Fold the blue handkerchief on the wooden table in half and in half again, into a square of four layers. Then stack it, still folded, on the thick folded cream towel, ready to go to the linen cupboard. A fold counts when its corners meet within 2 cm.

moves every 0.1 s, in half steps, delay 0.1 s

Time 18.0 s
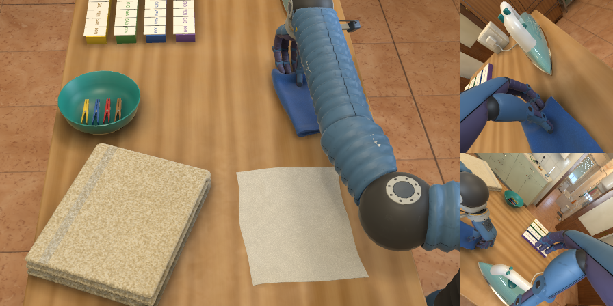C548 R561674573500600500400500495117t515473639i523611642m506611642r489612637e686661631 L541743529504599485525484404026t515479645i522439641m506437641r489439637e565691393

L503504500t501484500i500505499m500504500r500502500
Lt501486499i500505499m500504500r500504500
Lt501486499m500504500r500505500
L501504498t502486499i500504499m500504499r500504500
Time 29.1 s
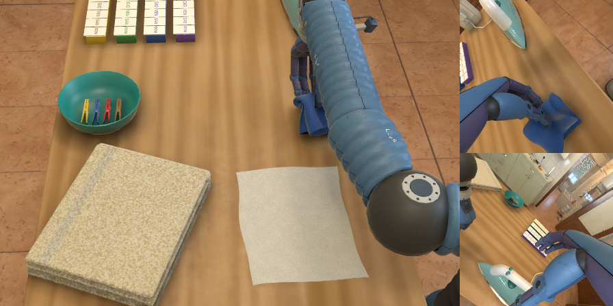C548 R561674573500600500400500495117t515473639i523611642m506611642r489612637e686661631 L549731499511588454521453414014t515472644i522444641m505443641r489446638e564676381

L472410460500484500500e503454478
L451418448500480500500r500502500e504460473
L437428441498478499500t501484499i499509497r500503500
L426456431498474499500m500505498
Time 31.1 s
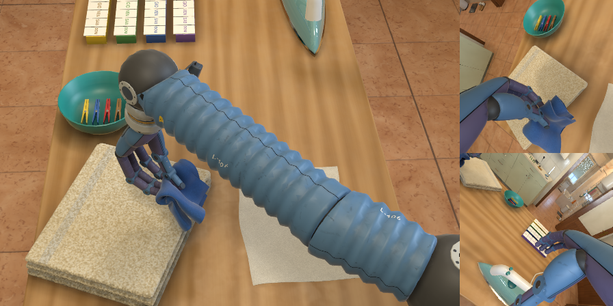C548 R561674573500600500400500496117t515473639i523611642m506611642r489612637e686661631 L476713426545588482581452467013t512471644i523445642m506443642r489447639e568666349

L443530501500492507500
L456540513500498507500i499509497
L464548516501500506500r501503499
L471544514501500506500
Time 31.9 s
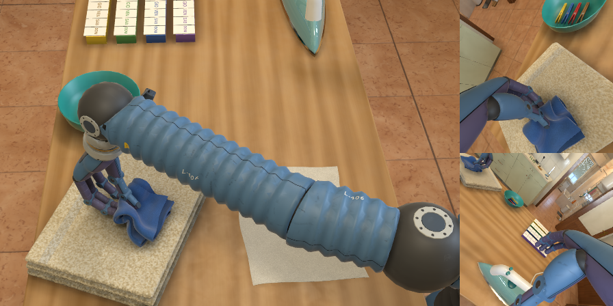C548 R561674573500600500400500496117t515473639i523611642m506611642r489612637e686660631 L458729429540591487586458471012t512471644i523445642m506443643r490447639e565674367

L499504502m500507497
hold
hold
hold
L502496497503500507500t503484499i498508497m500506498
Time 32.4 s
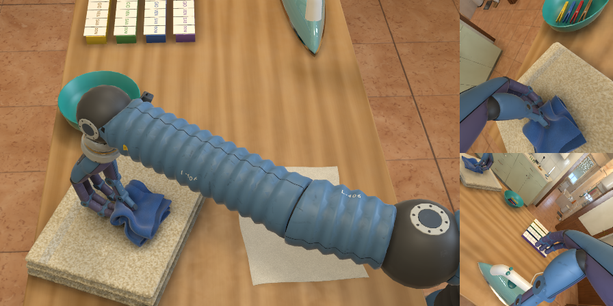C548 R561674573500600500400500496117t515473639i523611642m506611642r489612637e686660631 L457731429540591487586458471012t512471644i523445642m506443643r490447639e564676369

L501496496505500513500t503492500i499504498m500503498r500500499
L500494493506500516500t503502501i500497500m500499499r500494499
L501494496506500516500t502502500i500498500m499500499r500496499e503498468
L500496497506500516500t502505500i500495500m499497499r500493499
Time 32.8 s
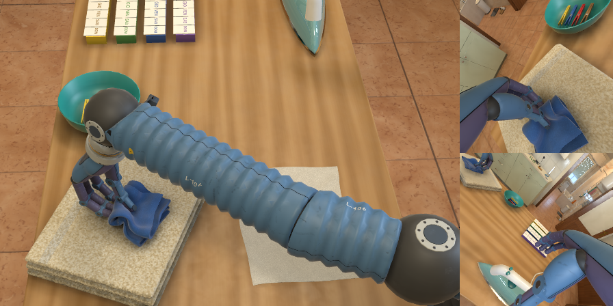C548 R561674573500600500400500496117t515473639i523611642m506611642r489612637e686660631 L456731429532594489589467470017t514474644i523443642m507442642r490444638e565675360

L498496499506500516500t501503500i500497500m499498500r500497499
L498494499506500516500t501506500i500494499m500495499r500495500
L499492502507500517500t501504500i500498500m500498500r500499500
L498494499507500517500t501506500i500496500m500496500r500496500
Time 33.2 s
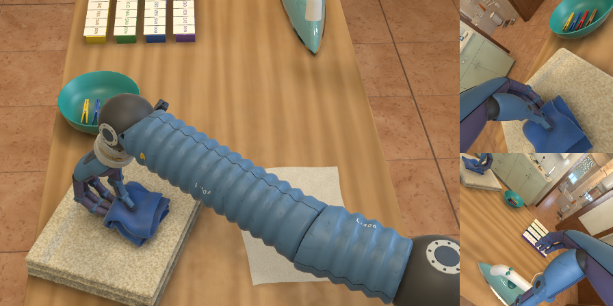C548 R561674573500600500400500495117t515473639i523611642m506611642r489612637e686661631 L455731429522597492592477469025t515478644i523439642m505439642r490439637e566675354

L501492498506500516500t501505500i500498500
L504484498505500511500t500508500i500495500m500495500r500494500
L504470501503500507500t500505500i500498500m500498500r500497500
L504456498502500504500t499506499i500495500m500495500r500495500
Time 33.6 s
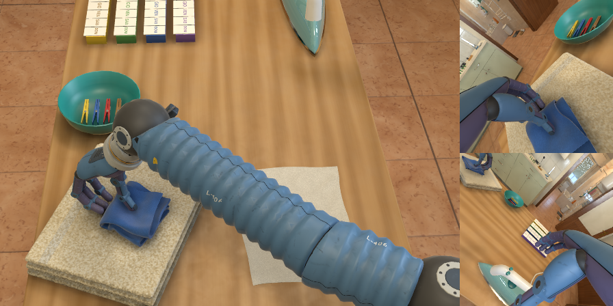C548 R561674573500600500400500496117t515473639i523611642m506611642r489612637e686660631 L454729429511599496594489468038t516487644i523434642m506434642r490433637e568675347

L508444496502500504500t499501500r500496500e501476498
L523436489503500507500t500503500i500494500m500494500r500493500e511468474
L540432484505500511500t499500500i500497500m500497500r500497500
L562430478505500513500t500504499i500495500m500495500r500495500
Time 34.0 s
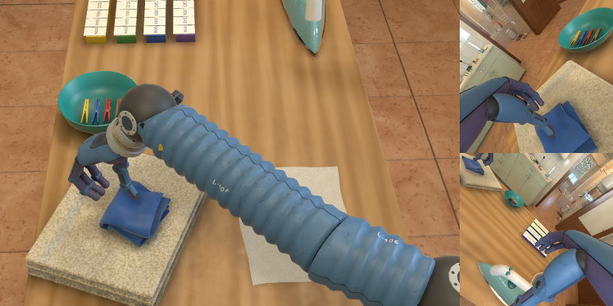C548 R560674573500600499400500495117t515473639i523611642m506611642r489612637e686660631 L456718428506600498595494468047t515490644i523428642m506428642r490427637e571668339

L577444474504500512500t500502499i500498500m500498500r500498500
L577458474503500510500t500505499i500495500m500495500r500495500e532480427
L568470477503500507500t500506499i500495500m500495500r500495500e530482440
L542484486e514498470
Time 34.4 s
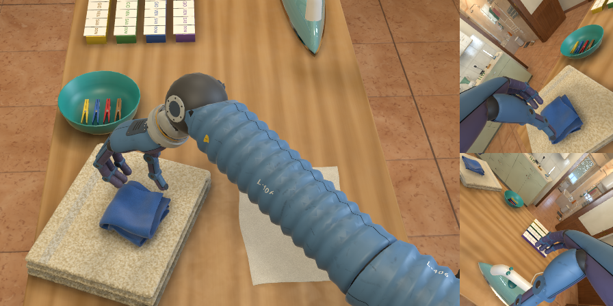C548 R561674572500600500400500496117t515473639i523611642m506611642r489612637e686661631 L471707424497600500595503468054t515493644i523424642m506424642r490423637e578663322

Le503500495
L503502500501500498500
R503492500
hold
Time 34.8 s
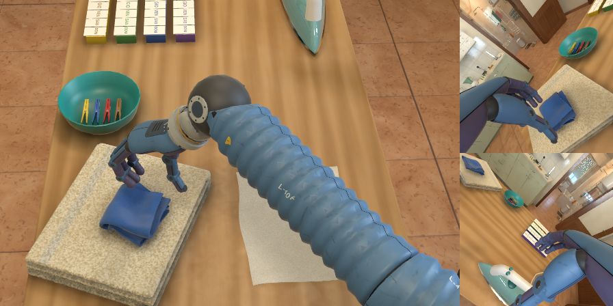C548 R560674573500600500400500496117t515473639i523611642m506611642r489612637e686660631 L474706423496600501595504468061t515496643i523421642m506420642r490420637e579663320

L502498497
hold
hold
R502496497 L498506506500502500500t500499500r500502500
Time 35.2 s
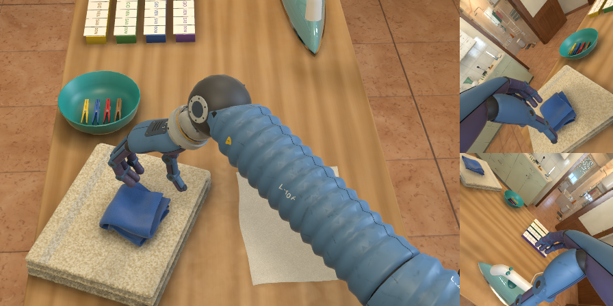C548 R561674573500600500400500495117t515473639i523611642m506611642r489612637e687660631 L474706423496600501595504468061t515496643i523421642m506420642r490420637e579663320

L494516513502506501500t500495501i500503500m500502500r500505500
L491522516502508501500t500499500i500501500r500501500
L491520513500508503500t500496500i500504500m500505500r500503500
L494520513500508503500t500496500i500505500m500505500r500505500
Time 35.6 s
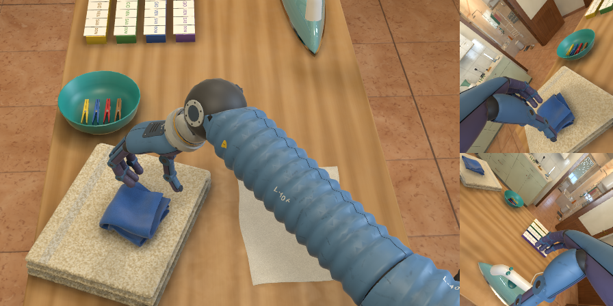C548 R561674573500600500400500496117t515473639i523611642m506611642r489612637e686660631 L472710426496600502593505464057t515494644i523422642m506422642r490423637e577666322

L495520511500508503500t500495500m500505500r500505500
L496522509502508501500t500495500i500505500m500505500r500505500
R503496500 L497522508502508501500t500495500i500505500m500505500r500505500
L498524506502508501500t500495500i500505500m500505500r500505500
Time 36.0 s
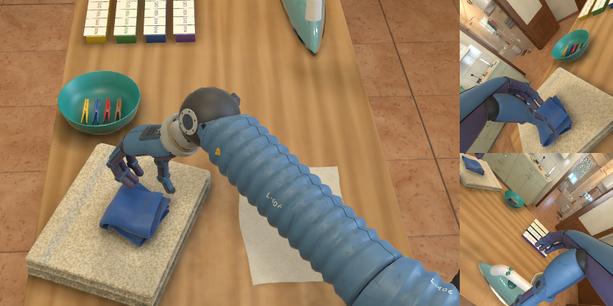C548 R561674573500600500400500496117t515473639i523611642m506611642r489612637e686660631 L471715428495600502591506459043t515486644i523428642m506429642r490428637e576670324

L497522505500508503500t500495500i500505500m500505500r500505500e492516511
L498522503500506503500t500496500i500505500m500505500r500505500e494514508
L500522503502506501500t500497500i500505500m500505500r500505500e495518507
L503518500502506501500i500501500m500501500
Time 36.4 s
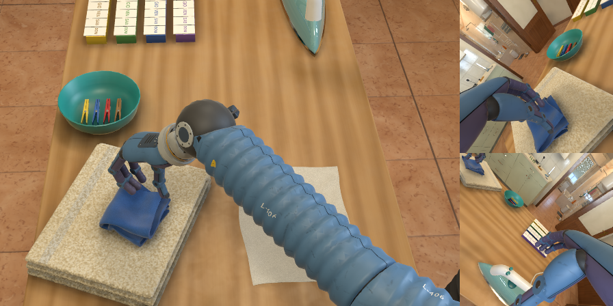C548 R561674573500600500400500495117t515473639i523611642m506611642r489612637e686661631 L470720430494600503589507455032t515481644i523434642m506434642r490434637e576672324

L502518497t500493500i499503499m500501499
L502520497t499500500i500501500m500501500
L501518498t500497500
L501518498t500503500i500501501m500502501
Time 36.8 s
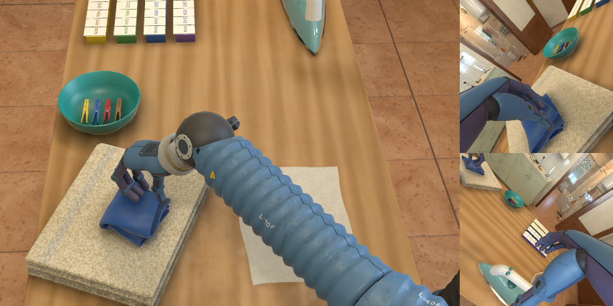C548 R561674573500600500400500496117t515473639i523611642m506611642r489612637e686661631 L470725430493600504588508452024t515476644i523438641m506437642r490438637e576675324

L503516500
L504508498t500502500i500501500
L502500497
hold
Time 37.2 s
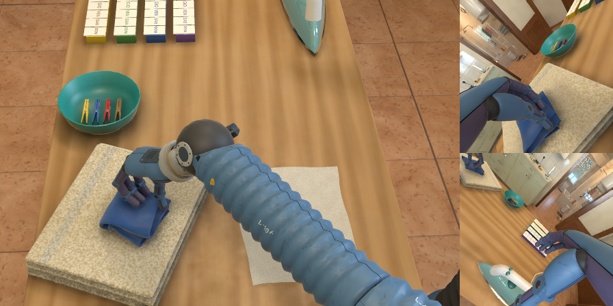C548 R561674573500600500400500496117t515473639i523611642m506611642r489612637e686661631 L470729430493600504588508453025t515478644i523439642m506439643r490438637e576677323

hold
hold
L503498500t500499500m500501499r500503500
L506500499t500493500i499504499m500503499r500507500
L507498497t500486500i499507498m500504498
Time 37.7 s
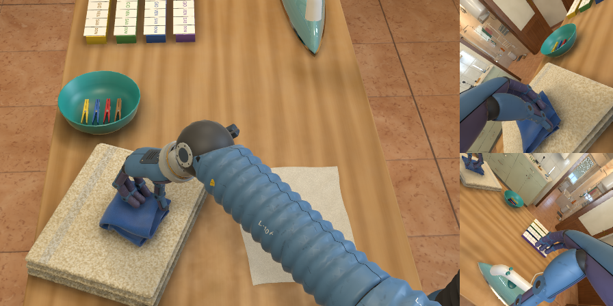C548 R561674573500600500400500496117t515473639i523611642m506611642r489612637e686661631 L470729430493600504588508453024t515478644i523439642m506439642r490439637e576677324

L508496496t501483500i499509497m500505498
L508496496500500503500t501485500i499508498m500506499r500504500
L508496496502500504500t501489499i500507499m500506500r500504500
L508496496502500504500m500505500r500505500
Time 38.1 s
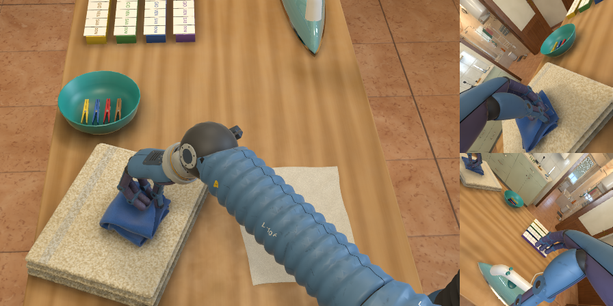C548 R561674573500600500400500496117t515473639i523611642m506611642r489612637e686661631 L471729429492600504588509453003t515463645i522446640m506445640r490446637e576678322

L505496496502500504500t500491498i499507498m500504499
L505498496t501489498i499508498m500504499r500504500
Lt501491499i499507499
Lt501494499i499505499m500503500r500503500
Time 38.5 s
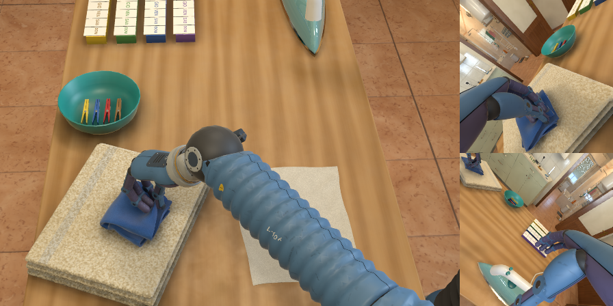C548 R561674573500600500400500496117t515473639i523611642m506611642r489612637e686661631 L471729429490599505587511453001t515464644i523448641m506448641r490452637e577678320

Li499506499m500504500r500502500
Lt501492499i499506498r500502500
Lt501489499i499507498m500504499r500502500
Lt501485499i499509497m500505499r500502500
Lt501484498m500505498
hold
Lt501484498m500505498r500501500
hold
Lt501483498i497508496
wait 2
L501492498500502500500m500506498
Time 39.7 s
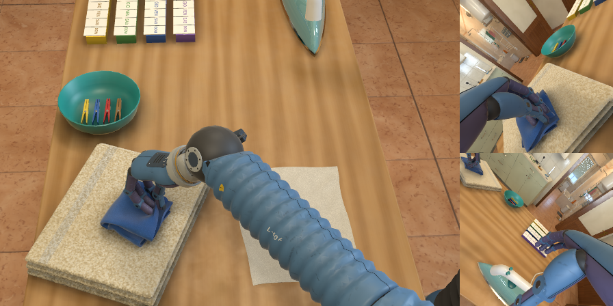C548 R561674573500600500400500496117t515473639i523611642m506611642r489612637e686661631 L471729429490599505587511453000t514465644i523450642m506451642r490456638e577678320

L502490497500504500500
L503490492500506500500e498496503
L505492489500508500500
L505494486500510500500
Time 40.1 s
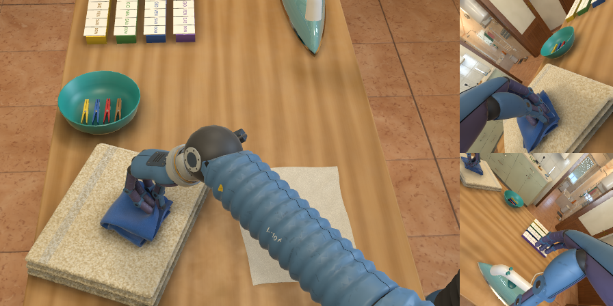C548 R561674573500600500400500496117t515473639i523611642m506611642r489612637e686661631 L471728429491599505586511450000t514465644i522450642m506451642r490456638e578678320

L505496489502510501500
L504498491502508501500m500505498
L503498495501506498500
L502498497
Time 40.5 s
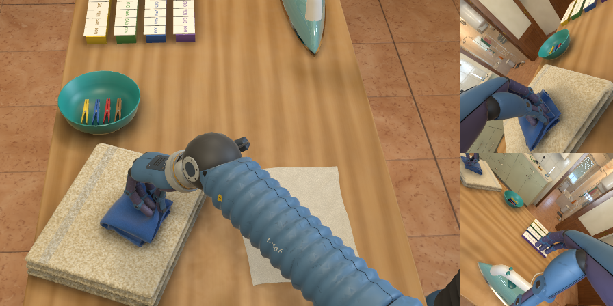C548 R561674573500600500400500496117t515473639i523611642m506611642r489612637e686661631 L472728426490599506582511444000t515465644i523450642m506451642r490456638e579678318

hold
hold
hold
L501498498495500497500t501485498i499508497
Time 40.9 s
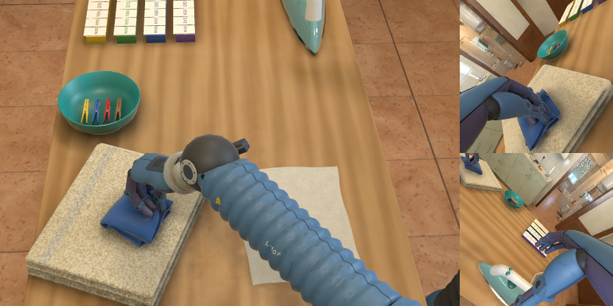C548 R561674573500600500400500496117t515473639i523611642m506611642r489612637e686661631 L472728426491599506582511444000t515465644i523450642m506451642r490456638e579679318

L501500498493500493500t501492499i500504498m500502499r500497500
L501500498493500490500t500503500i500498500m500497500r500491500
L505498496493500490500i500499500m500498500r500493500
L506496495493500490500t500507501i500495501m500495501r500492500
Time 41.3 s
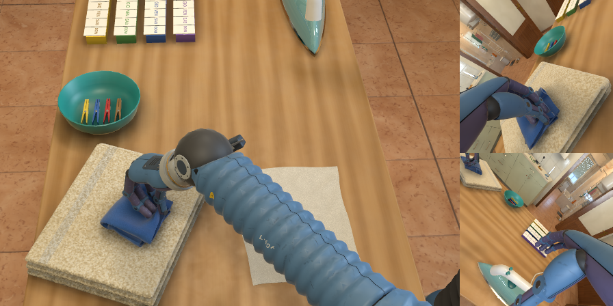C548 R561674573500600500400500495117t515473639i523611642m506611642r489612637e686661631 L472729426497600502582504443002t515466644i523449642m506449642r490450637e577678320

L507496493493500490500t500504500i500498500m500498500r500498500
L508496496491500489500t500505500i500496500m500495500r500496500
L508492496493500490500t500501500i500499500m500499500r500498500
L505490496494500491500t500505500i500495500m500496500r500495500
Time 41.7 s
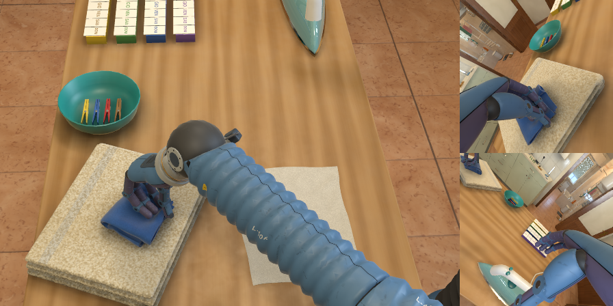C548 R561674573500600500400500496117t515473639i523611642m506611642r489612637e686661631 L474729425505600496582494443011t515471644i523445642m506445642r490445637e576676323

L506486495496500492500t500502500i500498500m500499500r500498500
L508476496t500505500i500496500m500496500r500496500e496484512
L507464493500500500500t500502500i500499500m500499500r500499500
L511452491502498504500t500505500i500496500m500496500r500496500
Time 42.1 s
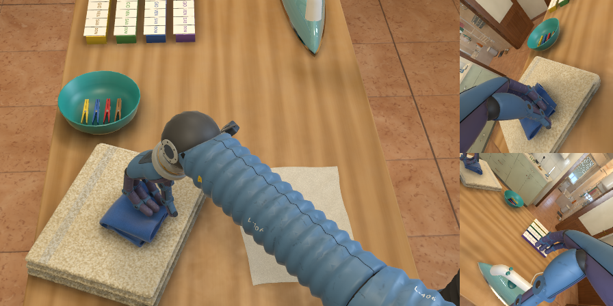C548 R560674573500600500400500495117t515473639i523611642m506611642r489612637e686661631 L475726424509599493582489444018t515474644i523441642m506442642r490441637e575673325

L514450488504496508500t500502500i500499500m500499500r500499500
L511450488506492509500t500505500i500496500m500496500r500496500
L508454489504490508500t500502500i500499500m500499500r500499500
L509458491505488506500t500505500i500496500m500496500r500496500e507480490
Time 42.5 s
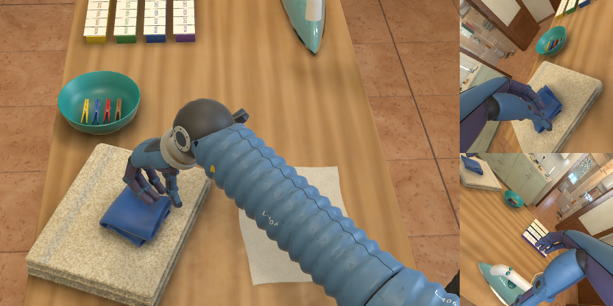C548 R561674573500600500400500496117t515473639i523611642m506611642r489612637e686661631 L477715422504600497585495448026t515478644i523438642m506438642r490437638e578668320

L507456490505488506500t500502500i500499500m500499500r500499500
L505456489504490508500t500505500i500496500m500496500r500496500
L504460491503490507500t500507500i500494500m500493500r500493500
L505476493502494504500t500510500i500491500m500490500r500490500
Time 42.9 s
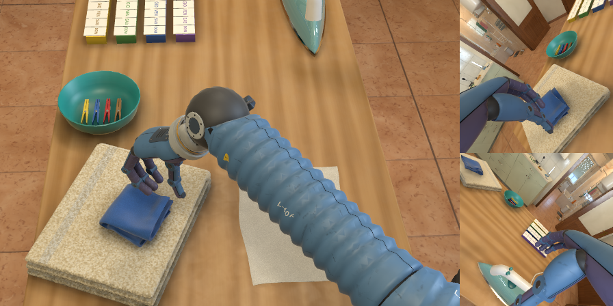C548 R561674573500600500400500496117t515473639i523611642m506611642r489612637e686661631 L477707421499600500589501455035t515483644i523434642m506434642r490433638e581664317

Lt500511499i500489500m500489500r500489500
hold
L501496498i500496500
hold
